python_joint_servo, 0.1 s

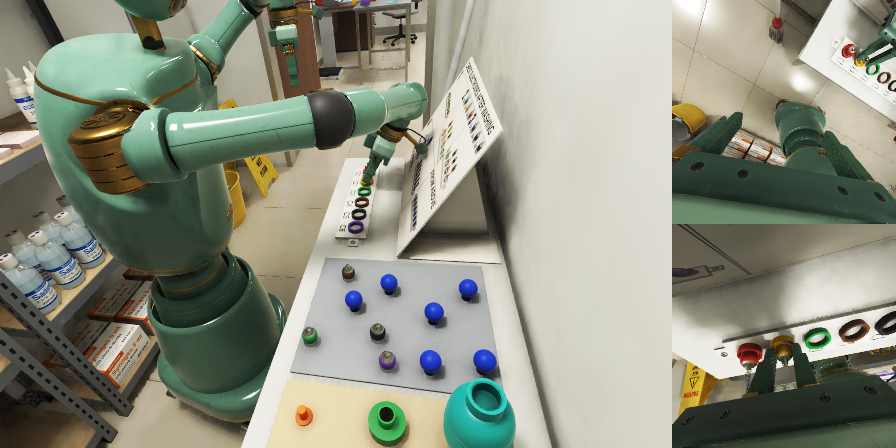R joints 106 -1 -108 55 -86 103 -145, 524 30 32, -43 13 -89, -29 -96 0, 23. L joints 144 58 -97 130 163 -119 113, 374 227 249, 0 0 -100, 0 -100 0, 110. Torso joints 194. Camera 410 -754 489, 2 79 -61, 99 -10 -11
right.servo_j([1.847, -0.013, -1.881, 0.964, -1.500, 1.794, -2.527])
right.gripper.move(0.023)
left.servo_j([2.519, 1.008, -1.695, 2.263, 2.848, -2.085, 1.976])
left.gripper.move(0.110)
torso.move(0.194)

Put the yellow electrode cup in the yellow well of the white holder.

right.servo_j([1.848, -0.013, -1.883, 0.963, -1.501, 1.798, -2.534])
right.gripper.move(0.034)
